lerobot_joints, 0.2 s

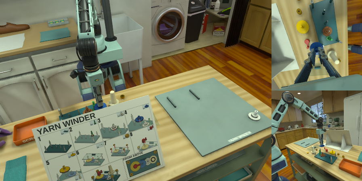R joints 5 31 -7 98 4 51 71, 526 -93 132, -1 0 -100, -100 -8 1, 13. Torso joints 380. Base. Camera 1272 -154 740, -75 25 -61, 36 93 -6
{"j1.pos": 4.8, "j2.pos": 30.9, "j3.pos": -7.4, "j4.pos": 98.4, "j5.pos": 4.5, "j6.pos": 51.3, "j7.pos": 71.3, "grip.pos": 9, "t1.pos": 379.9, "forward.pos": 0.0, "left.pos": 0.0, "turn_left.pos": 0.0}

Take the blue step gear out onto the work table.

{"j1.pos": 1.1, "j2.pos": 35.4, "j3.pos": -6.7, "j4.pos": 95.4, "j5.pos": 5.0, "j6.pos": 49.6, "j7.pos": 75.4, "grip.pos": 6, "t1.pos": 379.8, "forward.pos": -0.1, "left.pos": -0.1, "turn_left.pos": 0.0}
